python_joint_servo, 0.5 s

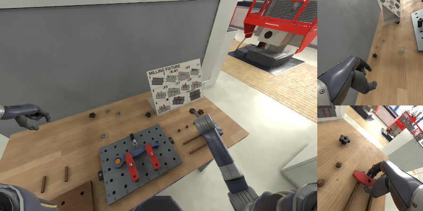R joints 47 23 -63 101 -16 -104 73, 460 -286 876, 0 0 -100, 46 -89 0, 25, tips 15 27 124, 24 67 125, 6 66 125, -10 40 63, -21 39 57. L joints 78 61 -37 70 71 -98 -52, 430 544 1034, 0 0 -100, -90 43 0, 20, tips 15 -22 124, 15 -71 126, 6 -43 74, -10 -40 66, -21 -39 59. Torso joints 618. Base. Head 0 46. Camera 114 1 1481, 70 0 -72, 0 -100 0
right.servo_j([0.822, 0.409, -1.103, 1.768, -0.277, -1.809, 1.281])
right.gripper.move(0.025)
right.move_thumb(0.015, 0.027, 0.124)
right.move_index(0.024, 0.067, 0.125)
right.move_middle(0.006, 0.066, 0.125)
right.move_ring(-0.010, 0.040, 0.063)
right.move_little(-0.021, 0.039, 0.057)
left.servo_j([1.363, 1.071, -0.654, 1.223, 1.234, -1.717, -0.900])
left.gripper.move(0.020)
left.move_thumb(0.015, -0.022, 0.124)
left.move_index(0.015, -0.071, 0.126)
left.move_middle(0.006, -0.043, 0.074)
left.move_ring(-0.010, -0.040, 0.066)
left.move_little(-0.021, -0.039, 0.059)
torso.move(0.618)
base.move(0.000, 0.000, 0.000)
head.move(-0.003, 0.798)

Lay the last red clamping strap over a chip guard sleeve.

right.servo_j([0.838, 0.430, -1.138, 1.884, -0.227, -1.839, 1.149])
right.gripper.move(0.010)
right.move_thumb(0.017, 0.047, 0.118)
right.move_index(0.023, 0.057, 0.122)
right.move_middle(0.006, 0.054, 0.121)
right.move_ring(-0.010, 0.040, 0.058)
right.move_little(-0.021, 0.040, 0.053)
left.servo_j([1.364, 1.069, -0.654, 1.224, 1.234, -1.717, -0.901])
left.move_little(-0.022, -0.039, 0.059)
torso.move(0.619)
